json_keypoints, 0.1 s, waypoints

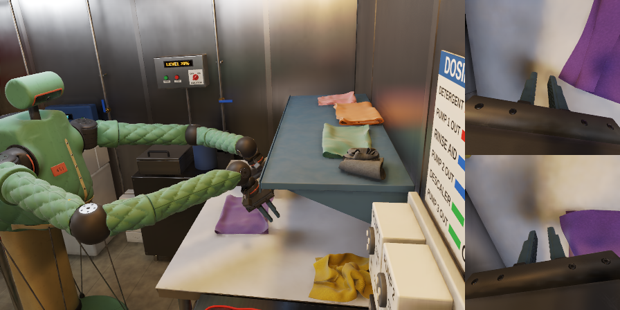R 1041 -26 958, 53 13 -84, -81 -20 -54, 20. L 1001 229 958, 54 5 -84, -84 -7 -54, 21. Base. Camera 1286 -1214 1646, -29 89 -34, 96 28 -8
{"right": {"points": [977.8, -41.3, 1058.8, 1057.5, -21.8, 969.0, 1024.9, -29.9, 947.2]}, "left": {"points": [936.2, 223.7, 1059.1, 984.1, 227.8, 947.3, 1018.0, 230.8, 969.3]}, "base": [0.0, 0.0, 0.000]}

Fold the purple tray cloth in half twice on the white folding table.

{"right": {"points": [966.1, -31.8, 1067.1, 1053.8, -9.9, 982.7, 1005.7, -21.8, 950.4]}, "left": {"points": [923.6, 222.8, 1066.7, 963.2, 226.3, 949.6, 1013.1, 230.7, 981.8]}, "base": [-0.7, 0.0, 0.000]}
